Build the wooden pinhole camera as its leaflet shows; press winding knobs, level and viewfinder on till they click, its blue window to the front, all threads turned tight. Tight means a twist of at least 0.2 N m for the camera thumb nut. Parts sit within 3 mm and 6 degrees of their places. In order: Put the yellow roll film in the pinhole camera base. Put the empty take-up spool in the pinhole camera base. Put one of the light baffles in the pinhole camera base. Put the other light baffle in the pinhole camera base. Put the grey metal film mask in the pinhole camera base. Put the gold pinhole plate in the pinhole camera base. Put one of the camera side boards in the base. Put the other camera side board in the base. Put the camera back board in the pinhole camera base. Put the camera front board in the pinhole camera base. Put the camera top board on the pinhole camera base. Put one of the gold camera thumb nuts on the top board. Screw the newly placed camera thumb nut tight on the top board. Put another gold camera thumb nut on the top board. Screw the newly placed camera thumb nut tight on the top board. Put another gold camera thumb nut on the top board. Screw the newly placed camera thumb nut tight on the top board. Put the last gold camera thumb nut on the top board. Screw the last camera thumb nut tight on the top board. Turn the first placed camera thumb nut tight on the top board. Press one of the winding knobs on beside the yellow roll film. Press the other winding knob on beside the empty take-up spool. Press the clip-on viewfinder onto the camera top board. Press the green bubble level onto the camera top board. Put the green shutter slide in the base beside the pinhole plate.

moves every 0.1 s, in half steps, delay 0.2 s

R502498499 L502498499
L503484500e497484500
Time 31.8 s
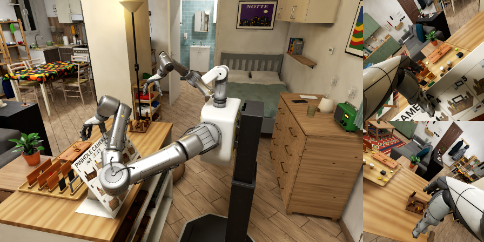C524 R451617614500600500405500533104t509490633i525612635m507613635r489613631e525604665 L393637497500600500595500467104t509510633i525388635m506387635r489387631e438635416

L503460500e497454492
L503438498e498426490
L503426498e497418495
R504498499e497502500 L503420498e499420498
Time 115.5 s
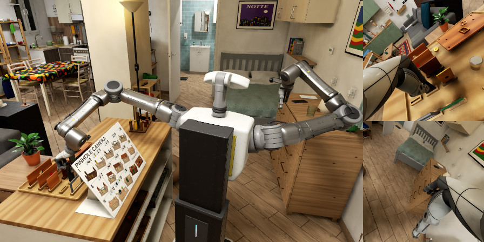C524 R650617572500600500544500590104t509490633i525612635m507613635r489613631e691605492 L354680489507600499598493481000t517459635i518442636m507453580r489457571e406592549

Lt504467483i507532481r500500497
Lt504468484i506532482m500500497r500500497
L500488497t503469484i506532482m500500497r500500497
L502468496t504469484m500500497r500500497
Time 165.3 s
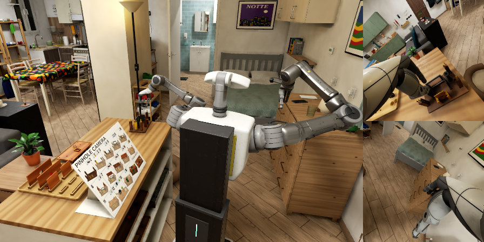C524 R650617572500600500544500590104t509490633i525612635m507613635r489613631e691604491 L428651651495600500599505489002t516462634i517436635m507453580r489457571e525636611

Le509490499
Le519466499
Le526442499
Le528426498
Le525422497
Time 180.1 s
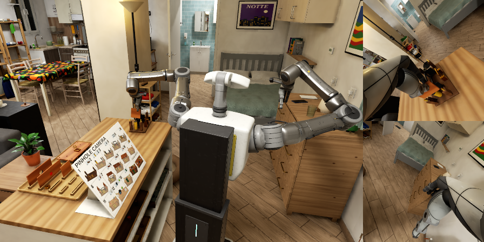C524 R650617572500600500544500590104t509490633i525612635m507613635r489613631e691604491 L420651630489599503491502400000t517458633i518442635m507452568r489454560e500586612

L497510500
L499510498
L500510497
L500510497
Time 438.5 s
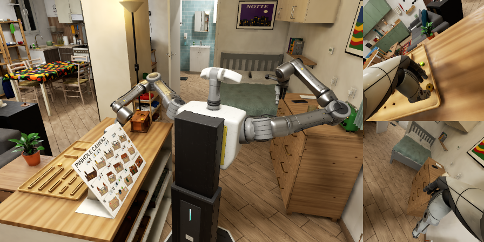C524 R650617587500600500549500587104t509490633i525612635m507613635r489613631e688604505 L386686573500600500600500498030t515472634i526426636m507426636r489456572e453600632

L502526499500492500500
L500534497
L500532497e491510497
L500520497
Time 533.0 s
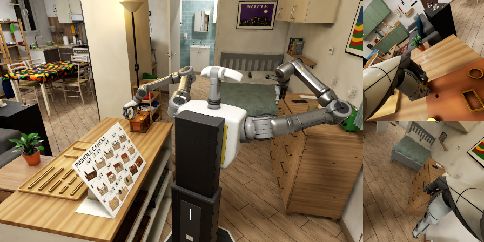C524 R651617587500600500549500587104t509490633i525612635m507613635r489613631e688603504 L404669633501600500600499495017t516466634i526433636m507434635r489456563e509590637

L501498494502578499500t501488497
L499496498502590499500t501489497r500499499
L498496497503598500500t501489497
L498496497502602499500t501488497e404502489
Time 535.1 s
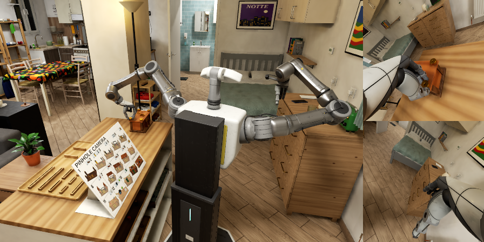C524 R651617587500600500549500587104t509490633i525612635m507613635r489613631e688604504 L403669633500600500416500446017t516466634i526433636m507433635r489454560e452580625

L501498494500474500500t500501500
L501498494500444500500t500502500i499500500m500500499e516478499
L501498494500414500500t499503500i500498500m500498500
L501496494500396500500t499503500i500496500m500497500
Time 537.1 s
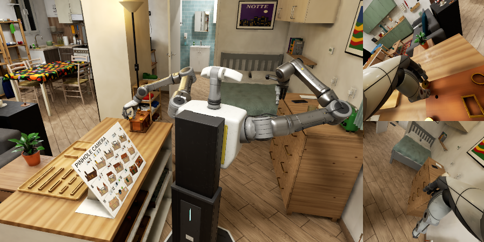C524 R651617587500600500549500587104t509490633i525612635m507613635r489613631e688604504 L404668633501600502598499518027t515471634i526428635m507427636r489457571e509591637

L495500496497392500500e451584514
L496498498497392500500
L497498500499394498500e412520510
L499498498499426498500
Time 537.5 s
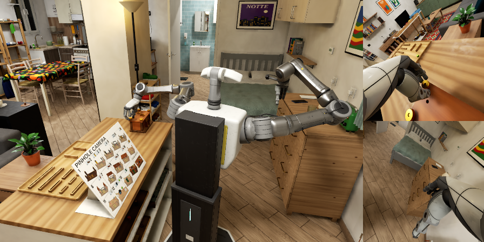C524 R651617587500600500549500587104t509490633i525612635m507613635r489613631e688604504 L404669633500600501561499579027t515471634i526428635m507427636r489457572e508617641

L498498497499466498500
hold
L503496498500500497500
Lt500499500i500501500m500502500
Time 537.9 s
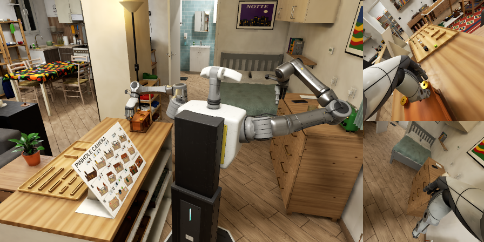C524 R650617587500600500549500587104t509490633i525612635m507613635r489613631e688604504 L404669633499600500523500597027t515471634i526428635m507427636r489457572e496620642

L499498498502502499500t501496500i500505500m500505500
L499500498502504499500t501493500i500505500m500506500
L500500497500508500500t501496500i500505500m500506500
L502498499500512500500t500501500i500505500m500503500
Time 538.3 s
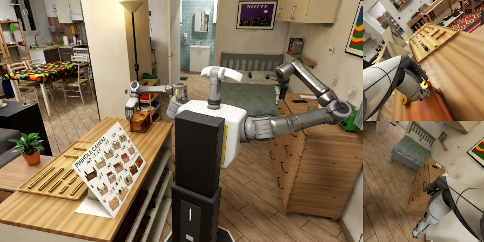C524 R651617587500600500549500587104t509490633i525612635m507613635r489613631e688604504 L404669633500600500524500597021t515468634i526431636m507431636r489457572e496619642

L502498499500524500500t500496498i499502499m500503498r500500499
L502498499500538500500t501490497i499504498m500504497r500500497e536496499
L502498499500560500500t501486496i499506497m500506497
L502498499500580500500t501488497r500500497e566478493
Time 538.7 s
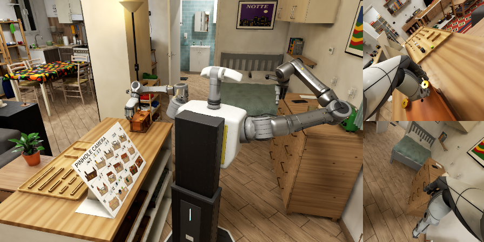C524 R651617587500600500549500587104t509490633i525612635m507613635r489613631e688604504 L404669633500600500536500593018t516467634i526433636m507433636r489457571e498620642

L503496498501594502500t501489497r500500497
L502496496501598502500t501489497r500500497
L502496496501596502500t500490497i498507498r500500497e530412487
L500496497501592502500t500490497r500499497
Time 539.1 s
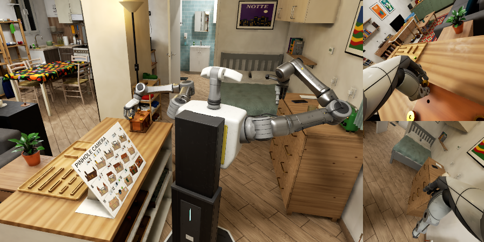C524 R651617587500600500549500587104t509490633i525612635m507613635r489613631e688604504 L404669633501600500580499559016t516465634i526432635m507433635r489457567e509614641

L502496496502582503500t500490497r500499497e472348473
L500496497502572503500t500490497r500499497
L500496497501560502500t500490497e413338446
L502498496500554500500t500489497r500499498e404362440
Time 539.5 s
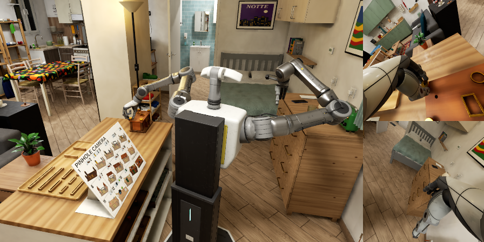C524 R651617587500600500549500587104t509490633i525612635m507613635r489613631e688604504 L404669633501600500600499502017t516465634i526432635m507433635r489456563e509591637

L504498495500554500500t500489497e424418458
L502498496500558500500t500490497r500498499
L500498497502572499500t500490497i499508498
L499496498502588499500t500490497
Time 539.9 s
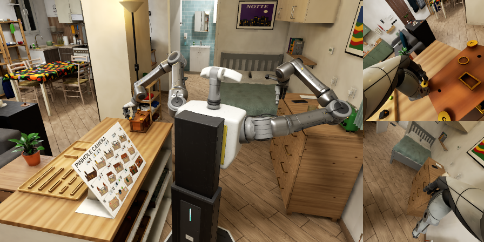C524 R650617587500600500549500587104t509490633i525612635m507613635r489613631e688604504 L404669632500600500593500463016t516465634i526432635m507433635r489454560e491564627

L498496497503596500500t500490497e421508494
L498498497504598499500t500489497i499507498
L499498496503598498500t500489497i499506498
L499496496500598497500t500488497e415508479
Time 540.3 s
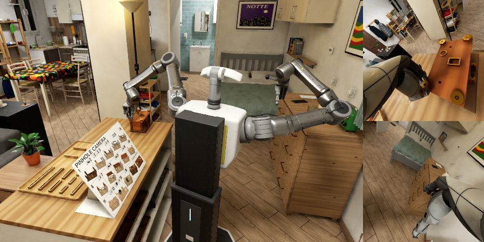C524 R651617587500600500549500587104t509490633i525612635m507613635r489613631e688604504 L404669632499600499555500417016t516466634i526433635m507434635r489453560e480566627

L498496497500598497500t500488497
L498496497500598497500t500489497
L498498497502598499500t500488497
L499498496502596499500t500489497m499505498
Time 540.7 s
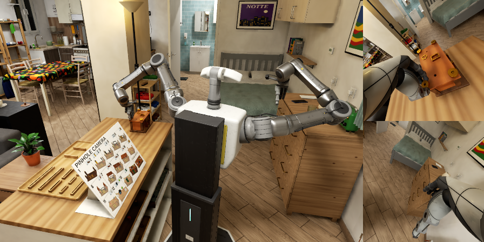C524 R651617587500600500549500587104t509490633i525612635m507613635r489613631e688604504 L404669632500600500490500401016t516466634i526433635m507434635r489453560e463567623

L499496496500596500500t500489497
L498496497499594498500t500489497e466528497
L498496497499568498500t500489497
Lt500489497
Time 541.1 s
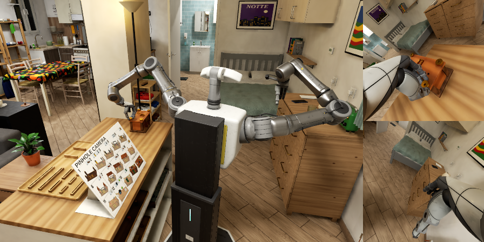C524 R651617587500600500549500587104t509490633i525612635m507613635r489613631e688604504 L404669632500600501429500429016t516466634i526433635m506434635r489453560e452572622

Lt500489497
Lt500490497
Lt499493498i499505498m500504498
Lt499494498
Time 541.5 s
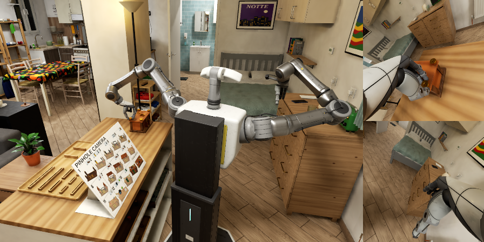C524 R651617587500600500549500587104t509490633i525612635m507613635r489613631e688604504 L403669632501600501416501446016t516465634i526433635m506434635r489453560e449575621

Lt499493499i499505499
L501494494t499493498
Lt499493498
Lt499493497i499506498
L501496494500502500500t499491497
Lt499490497i499507498m500506498
L501494494500500500500t499494499i499504499m500503499
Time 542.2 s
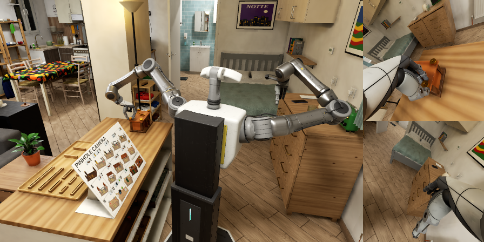C524 R650617587500600500549500587104t509490633i525612635m507613635r489613631e688604504 L403669632501600500416501446017t516466634i526433635m506433635r489453560e449575621

L501494494500496500500t500499500i500501500m500501500
L501496494500492500500t500501500i500499500m500499500
L501496494500486500500i500499500
L501498494500468500500t500501500i500499500m500499500
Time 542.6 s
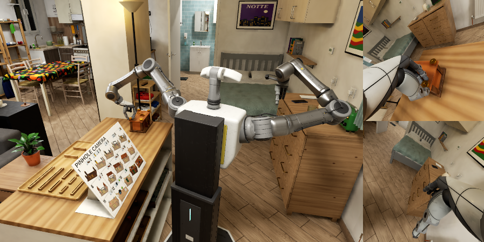C524 R650617587500600500549500587104t509490633i525612635m507613635r489613631e688604504 L403669632501600500417501445018t516466634i526432636m506432636r489453560e450575621

L501498494500438500500t500502500i500499500m500499499
L502496496500412500500t500503500i500497500m500498499
L502496496500402500500t500502500e545470505
L502496496500398500500
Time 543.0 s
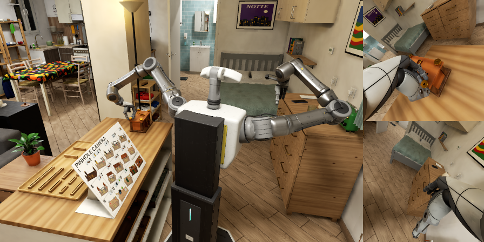C524 R650617587500600500549500587104t509490633i525612635m507613635r489613631e688604504 L403669632501600500438500422022t516468634i526430636m506429636r489453560e451573621

L502498496500398500500
L503496498501400502500
L503498498501400502500e585484521
L503496498498400501500m500499500r500501503
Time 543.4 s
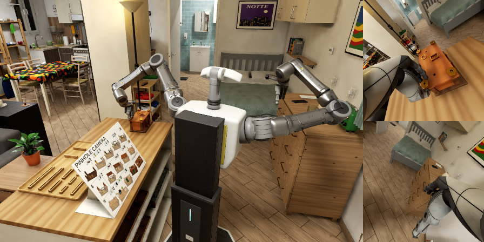C524 R651617587500600500549500587104t509490633i525612635m507613635r489613631e688604504 L404669632501600500504500400025t515469634i526428636m506428635r489453560e461568623

L503498498498400501500t500501500r500502504e599494519
L502498499498402501500r500502504
L503498498498404501500i499500500
L502498499498414501500
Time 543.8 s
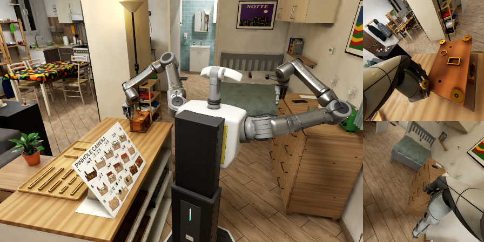C524 R651617587500600500549500587104t509490633i525612635m507613635r489613631e688604504 L404669632501600500568499427026t515470634i526428636m506428635r489455563e479566627

L501496502500432503500
L498496501500444503500
L498496501500448503500
L500500503497444502500
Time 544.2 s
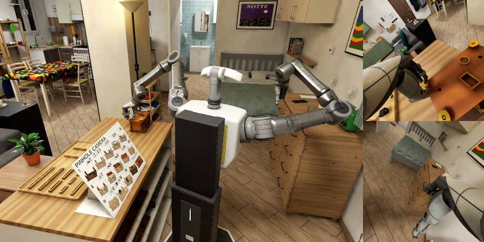C524 R651617587500600500549500587104t509490633i525612635m507613635r489613631e688603504 L405668632502600501597499474027t515470634i526427636m506427635r489455565e491563627

L502502503496434501500m501500500r500501503
L501502502497422500500t500501500r500501505
L499502498497410500500r500501505e529660524
L495502496497402500500
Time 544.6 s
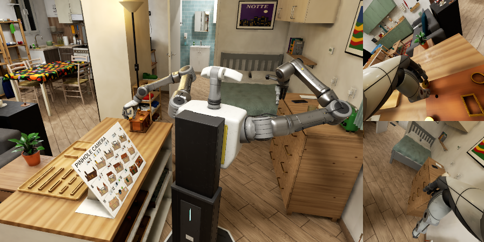C524 R651617588500600500549500587104t509490633i525612635m507613635r489613631e688604504 L405668633501600501599499517026t515470634i525427636m507427635r489456567e509589637

L495500496497400500500e463588514
L497498500499400498500r500500501
L498498501499400498500e422522511
L497498500499414498500
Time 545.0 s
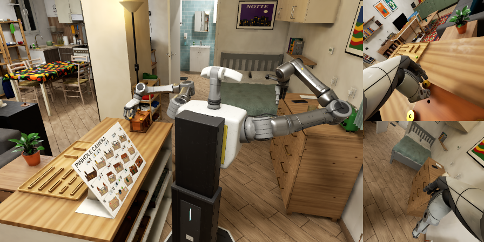C524 R651617587500600500549500587104t509490633i525612635m507613635r489613631e688603504 L404669632500600500566500575027t515471634i525427636m507427635r489457571e509615641

L498498497500450497500
hold
hold
L502496499
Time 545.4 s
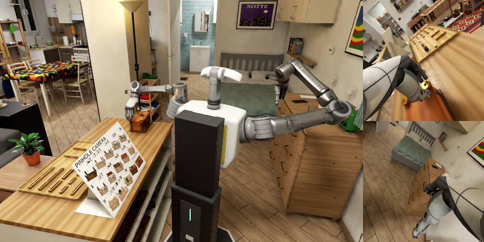C524 R650617587500600500549500587104t509490633i525612635m507613635r489613631e688604504 L404669632500600500523500597027t515471634i525427636m507427635r489457571e496618642

hold
hold
L497500500
L498500501
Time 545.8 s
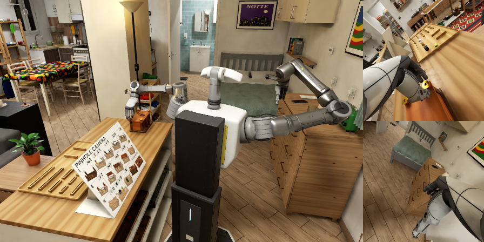C524 R651617587500600500549500587104t509490633i525612635m507613635r489613631e688604504 L404668633501600500523500597027t515471634i525427636m507427635r489457571e495618642

hold
hold
hold
L500498497501502502500t500499501i500504500m500503500
L500498497501504502500t501495501i500506500m500506500
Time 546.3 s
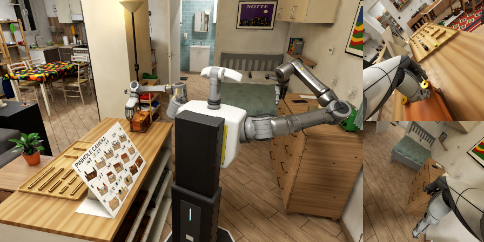C524 R651617587500600500549500587104t509490633i525612635m507613635r489613631e688604504 L404669633501600500523500597027t515471634i525427636m507427635r489457571e495618642

L500498497500508500500t501492500i500506500m500509500
L500498497500514500500t501495500i500502500m500502500
L502500499500526500500t500499499i500503499m500501499
L502500499500542500500t501494498i499505498m500503498r500500499e540496499
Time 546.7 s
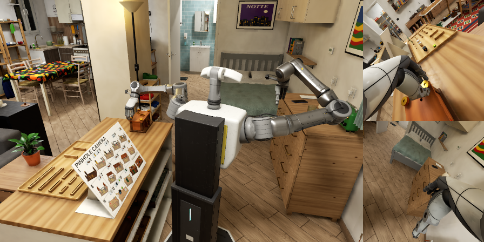C524 R651617587500600500549500587104t509490633i525612635m507613635r489613631e688604504 L404669633500600500527500596018t516467635i526432636m507432636r489457571e496618642

L500500497500564500500t501489497i499507498m500506498r500500497
L502498499501584502500t501487496i499507498m499507497e570480492
L503498498501596502500t501487496i499507498r500500497e565458489
L502498496500598503500t501488497r500500497
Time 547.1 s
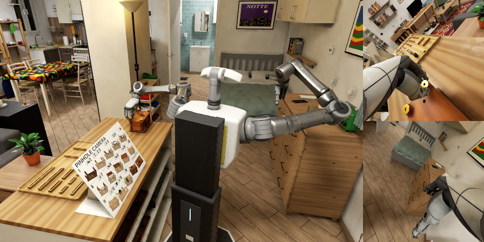C524 R651617587500600500549500587104t509490633i525612635m507613635r489613631e688604504 L404669633501600500559499581017t516466634i526433635m507433635r489457569e503617641

L500498497500596503500t501489497r500500497e526398484
L500496497501592502500t500488497r500500497
L499496496501580502500t500488497r500499497
L499496496501570502500t500488497r500499497
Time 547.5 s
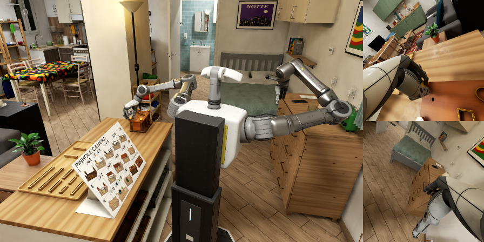C524 R651617587500600500549500587104t509490633i525612635m507613635r489613631e688604504 L404669633501600500597499526016t516465634i526433635m506433635r489457565e512603639

L499496496501558502500t500488496m501506498r500499497e394330432
L501498494500548500500t500488496r500499498e394366432
L503500493500546500500t500490497i499506498e430432459
L502498496500552500500t500491497m500506498r500498499
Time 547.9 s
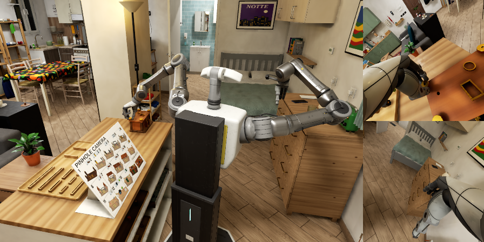C524 R651617587500600500549500587104t509490633i525612635m507613635r489613631e688604504 L404669633500600500598500479016t516465634i526433635m507433635r489455562e496568630

L500498497502570499500t500491497i498508498
L500498497502588499500t500489497m500507498e450522508
L499498496502596499500t500489497
L498498494502598499500t500489497e416508488
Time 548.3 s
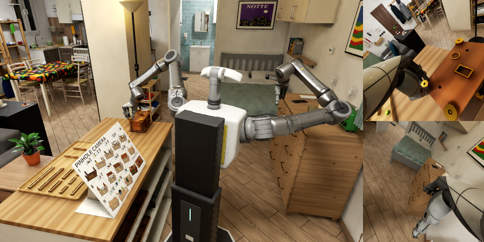C524 R651617587500600500549500587104t509490633i525612635m507613635r489613631e688604504 L404669632500600499581500441016t516465634i526433636m507432635r489453560e485562625

L499498496502600499500t500488497
L499498496502600499500t500488497
L499498496500600497500t500488497e421514482
L499498496500598497500t500487496
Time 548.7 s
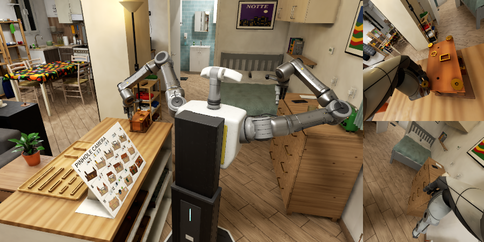C524 R651617587500600500549500587104t509490633i525612635m507613635r489613631e688604504 L404669632499600500525500403016t516466634i526434636m507433635r489453560e470564624

L499498496500598497500t500487496
L499498496499600498500t500487496
L499498496499600498500t500488496e455522488
L500498497499596498500t500488496
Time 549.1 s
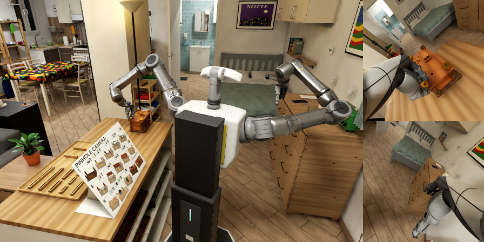C524 R651617587500600500549500587104t509490633i525612635m507613635r489613631e688604504 L404669632500600501458501409016t516465634i526434636m507433636r489453560e455568621

L499496496499566498500t500488497
L499496496497530500500t500487497
L499496496498508501500t500488497
Lt500488496
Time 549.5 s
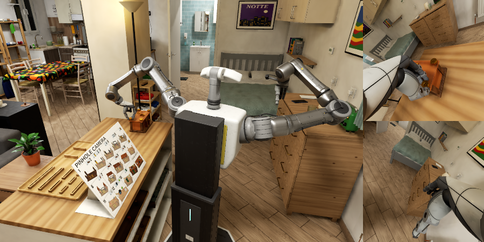C524 R650617587500600500549500587104t509490633i525612635m507613635r489613631e688604504 L403669633500600501416501445016t516465634i526433636m507433636r489453560e448572619

Lt500488496
Lt500490497i499506498m500505498
L499498496499498498500t500496499i500503499m500502499
L501498494500496500500t500501500i499500500m500500499
L501498494500488500500i500499500m500499500e499492496
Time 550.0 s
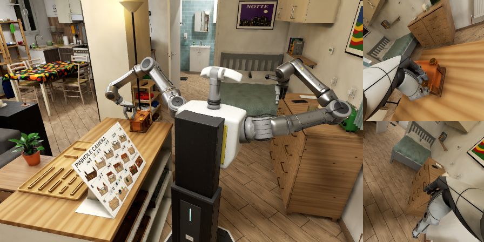C524 R651617587500600500549500587104t509490633i525612635m507613635r489613631e688604504 L403669633500600501416500446016t516465634i526433636m507433636r489453560e448572619

L499498496500480500500t500501500
L499498496500452500500t500501500i500499500
L501498494500422500500t500502500i499498500m500498500
L502498496500404500500t499504500i499495499m500496499r500501502
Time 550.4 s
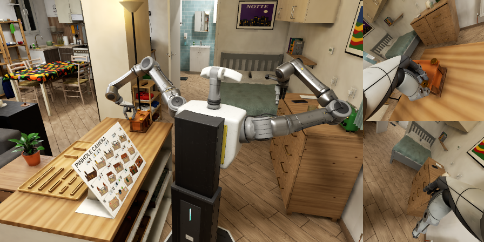C524 R651617587500600500549500587104t509490633i525612635m507613635r489613631e688604504 L403669632500600501420501440019t516467634i526431636m507431636r489453560e448571618

L503496498500400500500m500496499r500501505
L503496498500398500500i500498500m500498500r500501506e561474514
L503496498500398500500r500501506
L503498498500400500500i500501500m500501500r500501505
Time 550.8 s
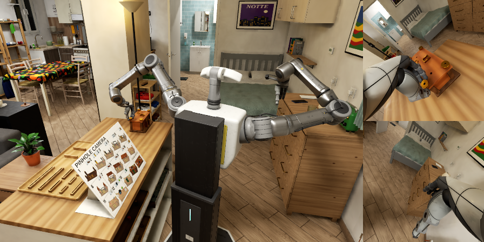C524 R650617587500600500549500587104t509490633i525612635m507613635r489613631e688604504 L403669632500600500469500405027t515470634i525427635m507427635r489454563e455567620

L503498498501400502500r500502504e588486521
L503498498500398503500
L503496498498398501500e596490516
L504498499498404501500r500500501
